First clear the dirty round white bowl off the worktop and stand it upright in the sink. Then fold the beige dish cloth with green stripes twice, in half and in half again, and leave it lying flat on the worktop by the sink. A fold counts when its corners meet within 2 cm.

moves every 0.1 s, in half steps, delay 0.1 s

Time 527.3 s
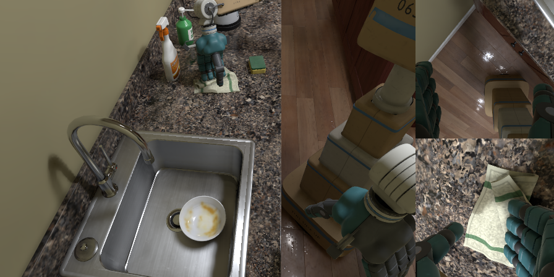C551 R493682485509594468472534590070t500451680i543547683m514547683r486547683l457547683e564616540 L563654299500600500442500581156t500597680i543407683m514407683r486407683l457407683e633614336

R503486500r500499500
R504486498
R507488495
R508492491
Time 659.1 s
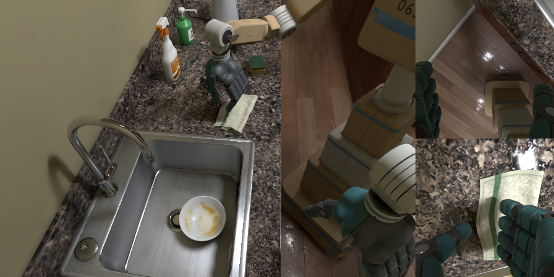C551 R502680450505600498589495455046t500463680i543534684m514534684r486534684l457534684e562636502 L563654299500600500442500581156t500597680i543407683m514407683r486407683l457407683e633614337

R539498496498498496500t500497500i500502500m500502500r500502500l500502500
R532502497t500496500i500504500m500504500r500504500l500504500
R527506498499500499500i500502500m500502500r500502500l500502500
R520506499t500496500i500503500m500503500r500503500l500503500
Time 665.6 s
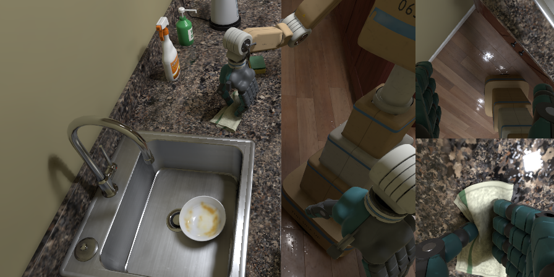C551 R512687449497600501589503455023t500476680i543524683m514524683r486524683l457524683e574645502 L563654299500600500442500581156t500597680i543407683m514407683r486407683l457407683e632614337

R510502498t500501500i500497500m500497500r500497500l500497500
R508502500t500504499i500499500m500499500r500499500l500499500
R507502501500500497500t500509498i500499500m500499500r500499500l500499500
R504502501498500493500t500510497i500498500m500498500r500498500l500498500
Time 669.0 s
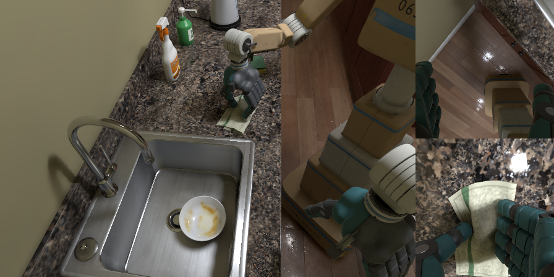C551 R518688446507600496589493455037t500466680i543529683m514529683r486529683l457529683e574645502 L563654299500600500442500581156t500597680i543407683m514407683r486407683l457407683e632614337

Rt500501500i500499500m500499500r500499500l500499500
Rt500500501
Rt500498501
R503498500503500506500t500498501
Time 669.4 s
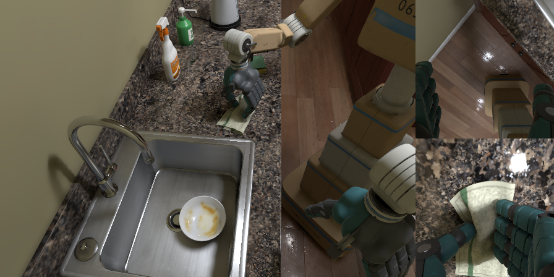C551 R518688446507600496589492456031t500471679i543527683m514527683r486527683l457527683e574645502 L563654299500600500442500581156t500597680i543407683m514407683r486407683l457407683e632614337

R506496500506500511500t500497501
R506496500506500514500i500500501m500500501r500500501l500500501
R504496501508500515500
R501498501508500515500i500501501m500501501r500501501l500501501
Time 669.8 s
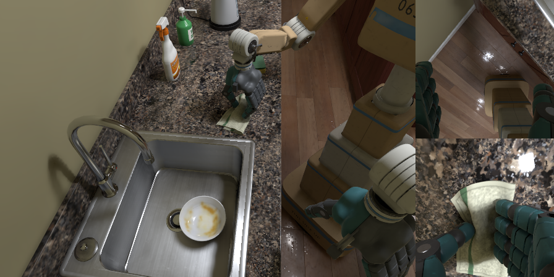C551 R518688446499600500590501456033t500469679i543528683m514528683r486528683l457528683e577647500 L563654299500600500442500581156t500597680i543407683m514407683r486407683l457407683e632614337

R501498501508500512500t500500501i500499500m500499500r500499500l500499500
R499500504505500510500
R497500506t500505499i500497499m500497499r500497499l500497499
Rt500509498i500496499m500496499r500496499l500496499
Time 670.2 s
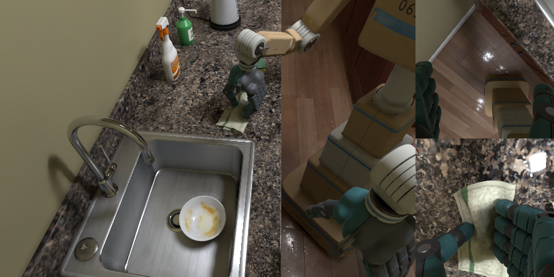C551 R518687446492600503589509456032t500469680i543527683m514527683r486527683l457527683e581649497 L563654299500600500442500581156t500597680i543407683m514407683r486407683l457407683e632614337

Rt500508498
R500500503t500505499
Rt500501500
hold
R500498503
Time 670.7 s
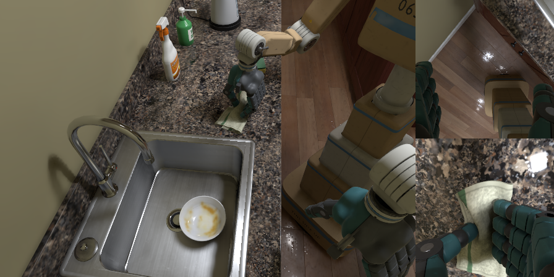C551 R518687447492600504589509456023t500475679i543524683m514524683r486524683l457524683e581649497 L563654299500600500442500581156t500597680i543407683m514407683r486407683l457407683e632614337

R497500506i500499500m500499500r500499500l500499500
R495500506501502501500t500502500i500498500m500498500r500498500l500498500
R495500506t500506499i500496500m500496500r500496500l500496500
R492500506500500500500t500511496i500494499m500494499r500494499l500494499
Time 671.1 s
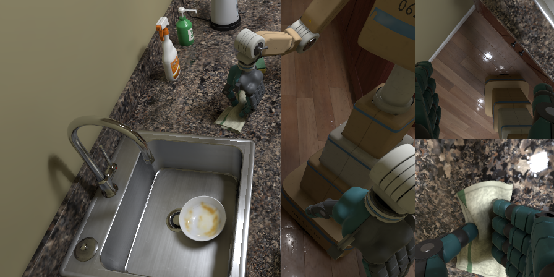C551 R517687447492600504589509455022t500475679i543523682m514523682r486523682l457523682e580649498 L563654299500600500442500581156t500597680i543407683m514407683r486407683l457407683e632614337

R492500506t500514495i500493499m500493499r500493499l500493499
R493500507499500499500i500494499m500494499r500494499l500494499
R495500506498500496500t500507498
R493500505497500492500t500503500i500497500m500497500r500497500l500497500
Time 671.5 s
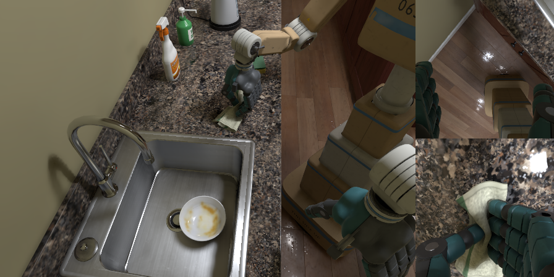C551 R515688448493600503589508456004t500486675i543516681m514516681r486516681l457516681e578648499 L563654299500600500442500581156t500597680i543407683m514407683r486407683l457407683e632614337

R493500505494500489500t500500501i500499500m500499500r500499500l500499500
R495500506492500488500t500498502i500499501m500499501r500499501l500499501
R496500504492500488500t500497502i500500501m500500501r500500501l500500501
R499502504494502486500t500496502
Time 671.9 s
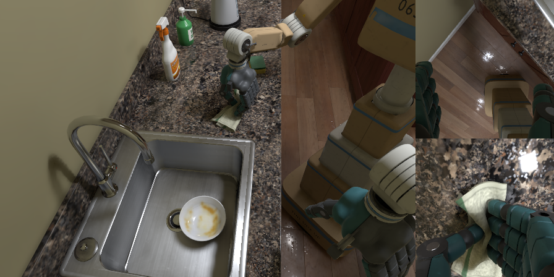C551 R513688449502600499590498456005t500485677i543516682m514516682r486516682l457516682e573644502 L563654299500600500442500581156t500597680i543407683m514407683r486407683l457407683e632614337

R500502503494502489500t500496502
R501500501495500493500t500496502
R501500501498500496500t500496502i500501501m500501501r500501501l500501501
hold
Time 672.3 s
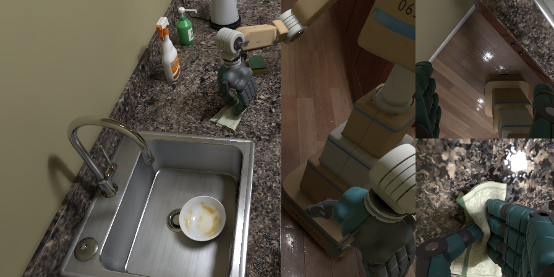C551 R513688449509599495589489456008t500482678i543515683m514515683r486515683l457515683e570642504 L563654299500600500442500581156t500597680i543407683m514407683r486407683l457407683e632614337

hold
R504500501
R504500501500500500500
R504502501499500499500
Rt500497501i500501500m500501500r500501500l500501500
R506502500
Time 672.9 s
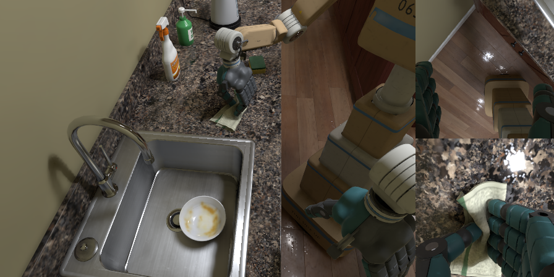C551 R513688449510599495589488456009t500481679i543516683m514516683r486516683l457516683e569641504 L563654299500600500442500581156t500597680i543407683m514407683r486407683l457407683e632614337

R510502498501500501500t500493501i500506500m500506500r500506500l500506500
R510502498t500496501i500503500m500503500r500503500l500503500
R510502498501500501500t500492501i500508500m500508500r500508500l500508500
R510502498t500491501i500508500m500508500r500508500l500508500
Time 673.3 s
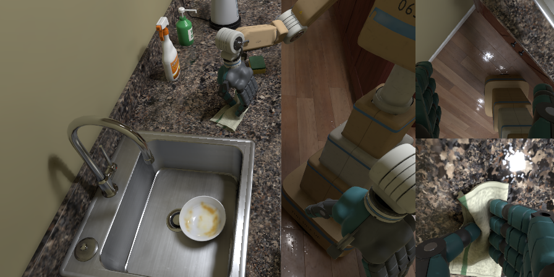C551 R514688449509599495589489456015t500478679i543519683m514519683r486519683l457519683e570642504 L563654299500600500442500581156t500597680i543407683m514407683r486407683l457407683e632614337

Rt500490502i500508501m500508501r500508501l500508501
Rt500491502m500506501r500506501l500506501
Rt500492501i500501500m500501500r500502500l500502500
Rt500492502i500498500m500498500r500499500l500499500
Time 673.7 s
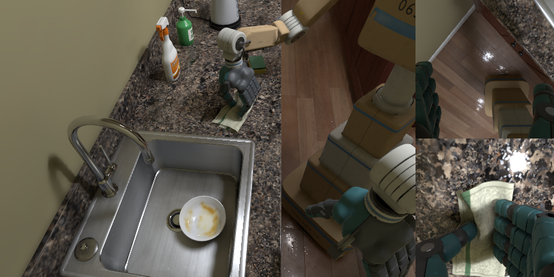C551 R514688448509599495589490456028t500474680i543527684m514527684r486527684l457527684e570642503 L563654299500600500442500581156t500597680i543407683m514407683r486407683l457407683e632614337

Rt500497501i500499500m500499500r500499500l500499500
Rt500502500i500498500m500498500r500498500l500498500
Rt500506499i500498499m500498499r500498499l500498499
R501502501498500496500t500506499
R503498503497500492500
R503496503494502486500t500502500i500499500m500499500r500499500l500499500
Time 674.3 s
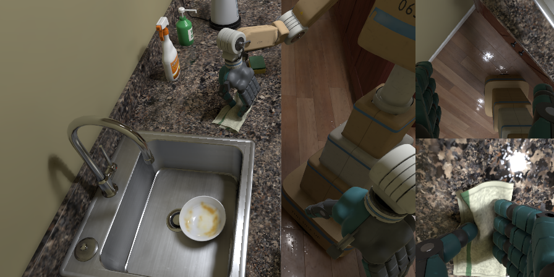C551 R514688448511599495589488456023t500476679i543525683m514525683r486525683l457525683e569641504 L563654299500600500442500581156t500597680i543407683m514407683r486407683l457407683e632614337

R501496501492502485500
R503496500492500488500t500499500
R507496498495500490500t500497501
R510496498497500494500t500490502i500506501m500506501r500506501l500506501
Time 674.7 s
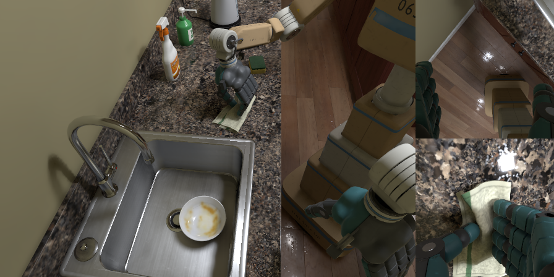C551 R514687448519598490587479456021t500478679i543524683m514524683r486524683l457524683e566639505 L562654299500600500442500581156t500597680i543407683m514407683r486407683l457407683e632614337

R511496497t500491502i500504501m500504501r500504501l500504501
R514496497t500489501i500506500m500506500r500506500l500506500
R514496497t500487501i500504500m500504500r500504500l500504500
R515498495t500488501i500504500m500504500r500504500l500504500
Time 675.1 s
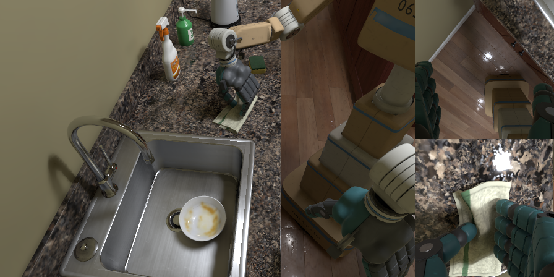C551 R516687447521597489587476457033t500470680i543529683m514529683r486529683l457529683e567639505 L563654299500600500442500581156t500597680i543407683m514407683r486407683l457407683e633614337

R515498495501500501500t500483501i500508500m500508500r500508500l500508500
R511498497t500479500i500511500m500511500r500511500l500511500
Rt500480500
Rt500482500
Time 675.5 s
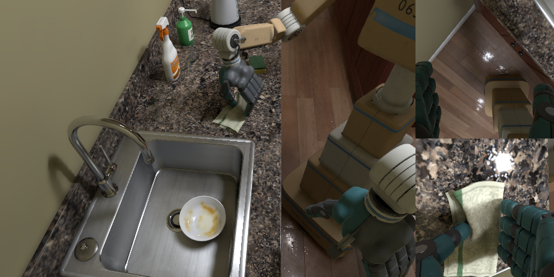C551 R518686446520597490587477457051t500460680i543537684m514537684r486537684l457537684e568640505 L563654299500600500442500581156t500597680i543407683m514407683r486407683l457407683e632614337

hold
hold
Rt500493501
Rt500495501
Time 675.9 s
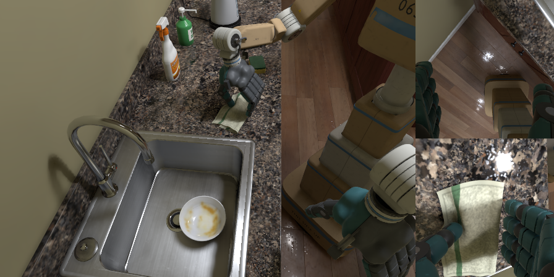C551 R518686446520598490587478457068t500448680i543542684m514542684r486542684l457542684e568640504 L563654299500600500442500581156t500597680i543407683m514407683r486407683l457407683e632614337

Rt500497501
Rt500498501
Rt500500501
R503500503t500501501
R500494503t500498501i500499500m500499500r500499500l500499500
R499488504t500504500
R494482503t500505500i500498500m500498500r500498500l500498500
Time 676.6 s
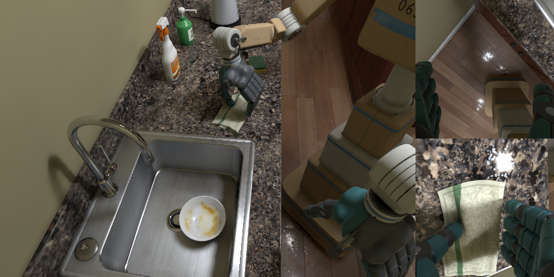C551 R518685447520598490587478456067t500449680i543542684m514542684r486542684l457542684e567640505 L563654299500600500442500581156t500597680i543407683m514407683r486407683l457407683e632614337

R490482502502500504500t500505500
R486484501505500510500t500505500i500498500m500498500r500498500l500498500
R481488496506500511500t500505500
R476490494506500511500t500501500
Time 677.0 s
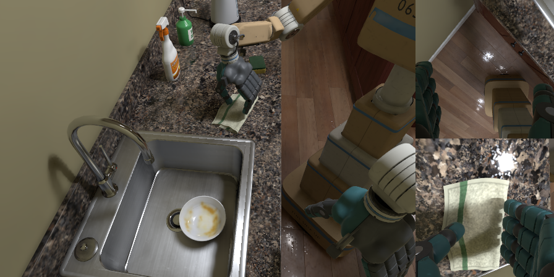C551 R515683447517598491588481456062t500453680i543540684m514540684r486540684l457540684e566639505 L563654299500600500442500581156t500597680i543407683m514407683r486407683l457407683e633614337

R473490494506500511500t500505500i500497500m500497500r500497500l500497500
R471492493505500510500t500503500i500498500m500498500r500498500l500498500
R476494494503500508500i500499500m500499500r500499500l500499500
R483496495502500507500t500501500
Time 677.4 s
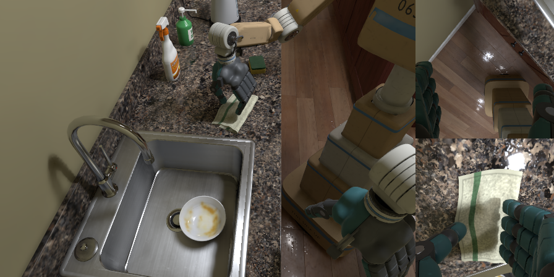C551 R508682446510599496589489456056t500456681i543538684m514538684r486538684l457538684e564638500 L563654299500600500442500581156t500597680i543407683m514407683r486407683l457407683e633614337

R491496498t500502500
hold
hold
hold
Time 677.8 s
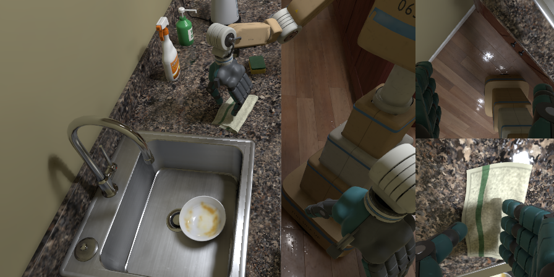C551 R505681445507600496589492455054t500458681i543538684m514538684r486538684l457538684e563637499 L563654299500600500442500581156t500597680i543407683m514407683r486407683l457407683e633614337

R503500500501500501500
R503504500502500504500
R504508501
R504508501
R504510501
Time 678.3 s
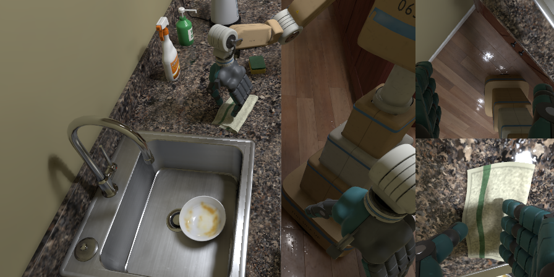C551 R505683445505600497589494455054t500458681i543538684m514538684r486538684l457538684e564639499 L563654299500600500442500581156t500597680i543407683m514407683r486407683l457407683e633614337

R503510500
R504508498
R504506498
R503506500
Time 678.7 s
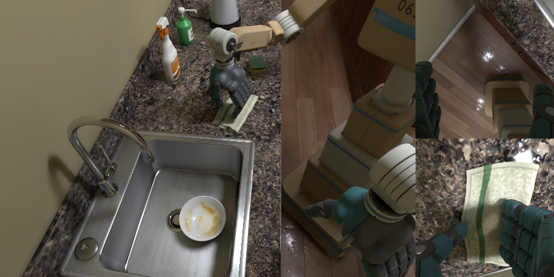C551 R505686445506600497589494455054t500458681i543538684m514538684r486538684l457538684e565639498 L563654299500600500442500581156t500597680i543407683m514407683r486407683l457407683e633614337

R503506500
R503506500
R503504500
R503496500t500501500
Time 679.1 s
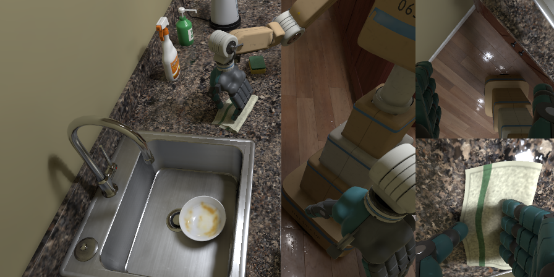C551 R505688445505600497589494455054t500459681i543538684m514538684r486538684l457538684e566640498 L563654299500600500442500581156t500597680i543407683m514407683r486407683l457407683e633614337

hold
hold
L504496501
hold
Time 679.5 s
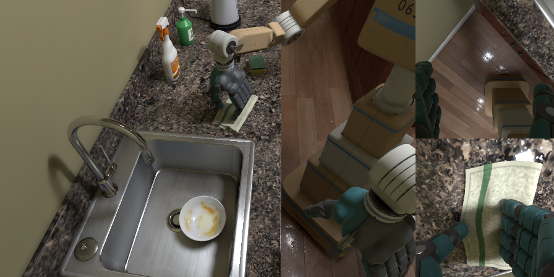C551 R505688445505600497589494455053t500459680i543538684m514538684r486538684l457538684e566640498 L562654299500600500442500581156t500597680i543407683m514407683r486407683l457407683e632614337

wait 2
R503498500
R503500500
R499500501
R493500505
R486500506
R479500508500498500500
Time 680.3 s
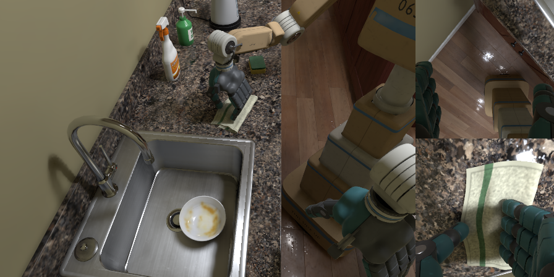C551 R504688446505600497589494455052t500460680i543538684m514538684r486538684l457538684e565639498 L563654299500600500442500581156t500597680i543407683m514407683r486407683l457407683e633614337

R474502511t500499500
R472502512
R471502514t500498500
R469502515t500497500
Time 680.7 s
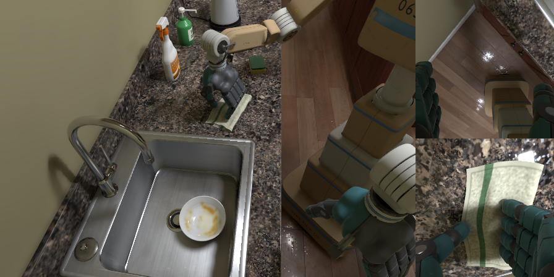C551 R498688448505600497590494456051t500461680i543538684m514538684r486538684l457538684e562637498 L563654299500600500442500581156t500597680i543407683m514407683r486407683l457407683e633614337

R469502515500498500500
R469502515
R469502515t500496501
R471502514r500499500
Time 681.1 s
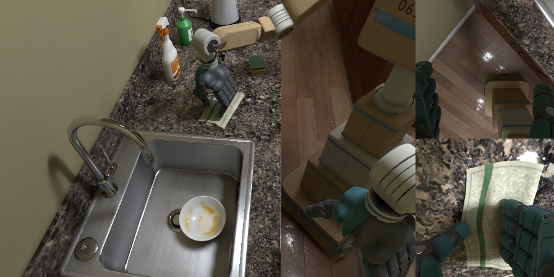C551 R491688450506600497590494457052t500461680i543538684m514538684r486538684l457538684e557633497 L563654299500600500442500581156t500597680i543407683m514407683r486407683l457407683e633614337

R471502514t500496501i500499500m500499500l500499500
R471502514t500496501
R469502515500498500500
R472502515t500496501
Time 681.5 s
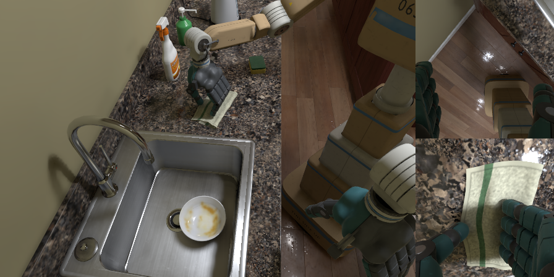C551 R483688453506600497591494458052t500460680i543538684m514538684r486538684l457538684e552628496 L563654299500600500442500581156t500597680i543407683m514407683r486407683l457407683e633614337

R474504514
R478502512
R485502511t500495502
R490502507
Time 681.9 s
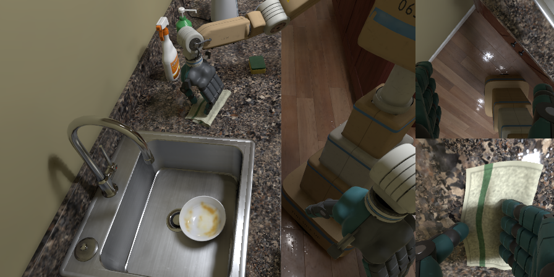C551 R478688455506600497591494458052t500459680i543538684m514538684r486538684l457538684e550625494 L563654299500600500442500581156t500597680i543407683m514407683r486407683l457407683e633614337

R497502506t500496501
R502502504500500500500
hold
R504502504500500500500
hold
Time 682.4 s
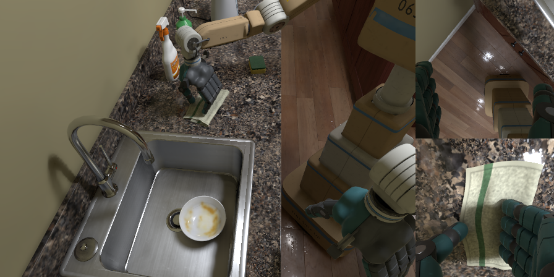C551 R477688456505600497591494459054t500458681i543537684m514537684r486537684l457537684e549624494 L563654299500600500442500581156t500597680i543407683m514407683r486407683l457407683e633614337

Rt500498500m500501500
Ri500501500r500501500
R503502500500500500500
R504500498501500501500t500502500i500498500m500498500r500498500l500498500
R506500497t500503500i500498500m500498500r500498500l500498500
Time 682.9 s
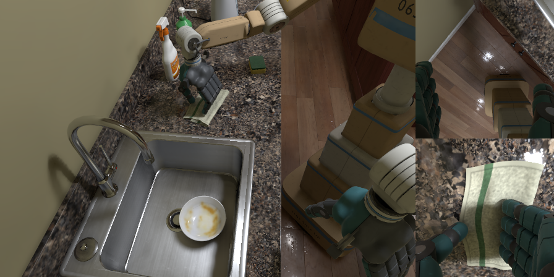C551 R476688456504600498591495459054t500458681i543538684m514538684r486538684l457538684e549624494 L563654299500600500442500581156t500597680i543407683m514407683r486407683l457407683e633614337

R508500497t500508498i500496499m500497499r500496499l500496499
R510500498t500514497i500494499m500494499r500494499l500494499
R510498498t500520494i500492498m500492498r500492498l500492498
R510498498t500518496i500492499m500492499r500492499l500492499
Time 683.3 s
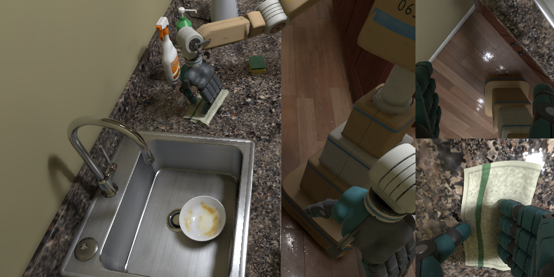C551 R477688455504600498591495459038t500468678i543532683m514532683r486532683l457532683e550625494 L563654299500600500442500581156t500597680i543407683m514407683r486407683l457407683e633614337

R508498497i500493499m500493499r500493499l500493499
R508498497i500494500m500494500r500494500l500494500
R508500500t500503500i500495500m500495500r500495500l500495500
R508500500t500500501
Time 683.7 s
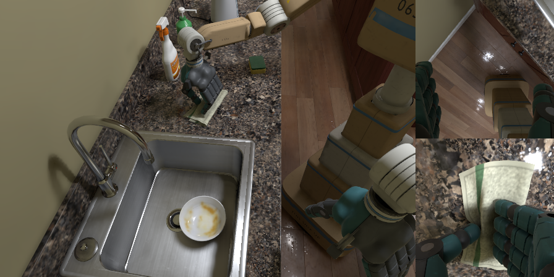C551 R478688455504600498591495459020t500480676i543525682m514525682r486525682l457525682e550625494 L563654299500600500442500581156t500597680i543407683m514407683r486407683l457407683e633614337

R508498500t500499502
R507500498t500498502i500499501m500499501r500499501l500499501
R507500498t500500501i500499501m500499501r500499501l500499501
R510500498t500502500i500498500m500498500r500498500l500498500
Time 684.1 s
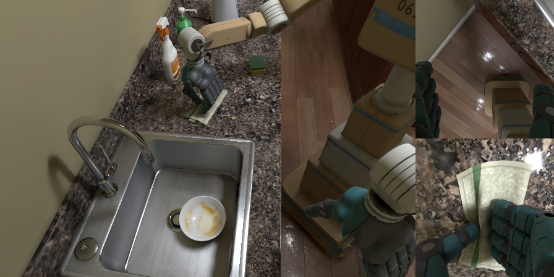C551 R479688454504600498591495459018t500478678i543522682m514522682r486522682l457522682e551626494 L563654299500600500442500581156t500597680i543407683m514407683r486407683l457407683e633614337

R510500498t500504499i500497500m500497500r500497500l500497500
R510500498t500505499i500497500m500497500r500497500l500497500
R510500498t500507498i500497500m500497500r500497500l500497500
R510500498t500508498i500497500m500497500r500497500l500497500
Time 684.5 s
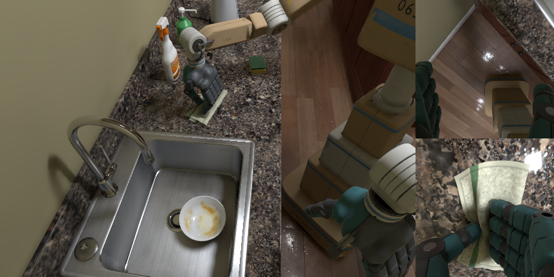C551 R480688454504600498591495459012t500481677i543519682m514519682r486519682l457519682e551627495 L563654299500600500442500581156t500597680i543407683m514407683r486407683l457407683e633614337

R510500498t500509497i500496499m500496499r500496499l500496499
Ri500496499m500496499r500496499l500496499
R507498498t500508497i500495499m500495499r500495499l500495499
R507500498t500509497i500495499m500495499r500495499l500495499
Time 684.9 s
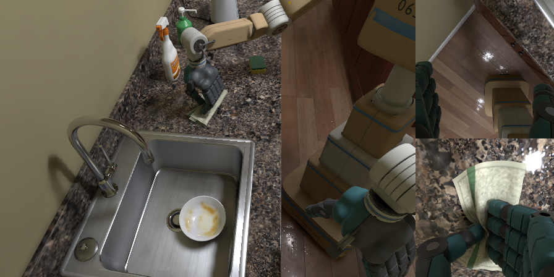C551 R481688454504600498591495459003t500487676i543516681m514516681r486516681l457516681e552627495 L563654299500600500442500581156t500597680i543407683m514407683r486407683l457407683e633614337

R507500498t500510497r500495499
R507500498i500495499m500495499r500495499l500495499
Rt500510496
Rt500511496i500495499m500495499r500495499l500495499
R506500500i500494499m500494499r500494499l500494499
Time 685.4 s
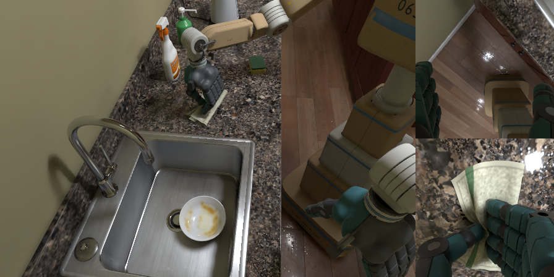C551 R481688453504600498591495459001t500487677i543514682m514514682r486514682l457514682e552627495 L563654299500600500442500581156t500597680i543407683m514407683r486407683l457407683e633614337

hold
Rt500512495i500494498m500494498r500494498l500494498
Rt500513495i500494498m500494498r500494498l500494498
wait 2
R506498500
R506496500r500493498
R507492498i500493498m500493498l500493498
R507486498
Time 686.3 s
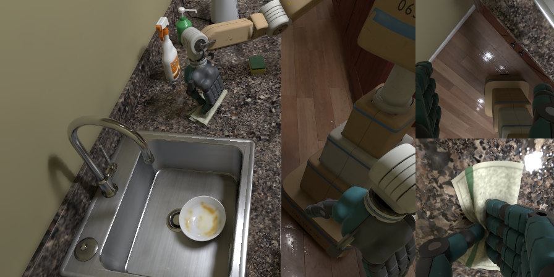C551 R481687453504600498591495459001t500487677i543513683m514513683r486513683l457513683e552627495 L563654299500600500442500581156t500597680i543407683m514407683r486407683l457407683e633614337

R507482498t500513494
R506478500t500514494
R507480501
R507482501
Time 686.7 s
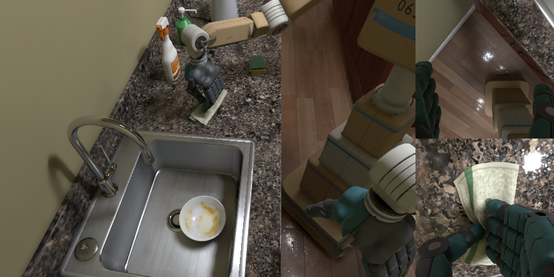C551 R482685453504600498591495459000t500487677i543513683m514513683r486513683l457513683e552627496 L563654299500600500442500581156t500597680i543407683m514407683r486407683l457407683e633614337

R506484500m500493497r500493497
R504486498i500493497
hold
hold
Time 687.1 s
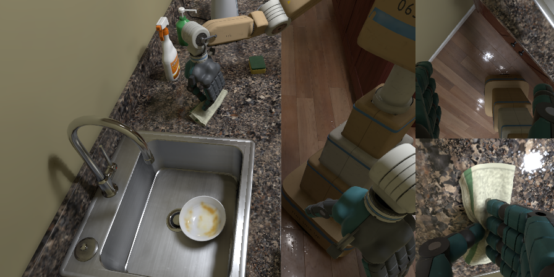C551 R483682453504600498591495459000t500487677i543513683m514513683r486513683l457513683e552627496 L563654299500600500442500581156t500597680i543407683m514407683r486407683l457407683e633614337

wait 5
R506496500
R510496498
R514496497
R515496495
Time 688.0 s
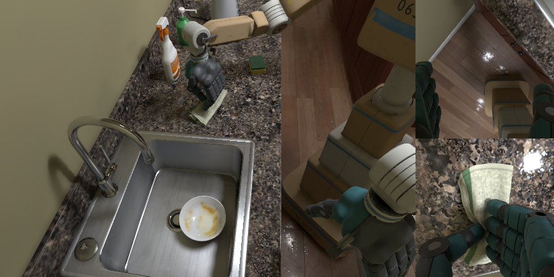C551 R484682452504600498591495459000t500487677i543513683m514513683r486513683l457513683e552628497 L563654299500600500442500581156t500597680i543407683m514407683r486407683l457407683e633614337

R515496495
R514496494
R512496492
R513496495
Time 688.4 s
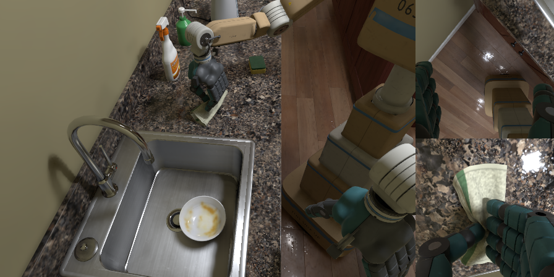C551 R486682451504600498591495459000t500487677i543513683m514513683r486513683l457513683e553629497 L563654299500600500442500581156t500597680i543407683m514407683r486407683l457407683e633614337

R511494497
R510494498
R507496498
hold
